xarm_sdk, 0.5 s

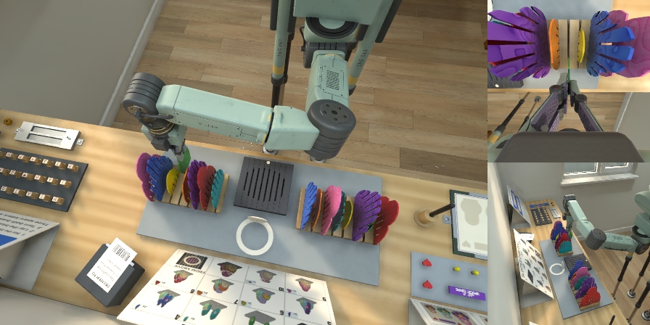R 604 -336 957, 1 0 -100, 2 -100 0, 2. Camera 870 -55 1650, -36 -14 -92, -22 97 -6
arm.set_servo_cartesian([603.9, -336.3, 957.1, 179.8, -0.5, 1.0])
arm.set_gripper_position(15)

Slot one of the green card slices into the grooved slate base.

arm.set_servo_cartesian([536.1, -328.0, 957.0, 179.8, -0.1, 1.0])
arm.set_gripper_position(3)
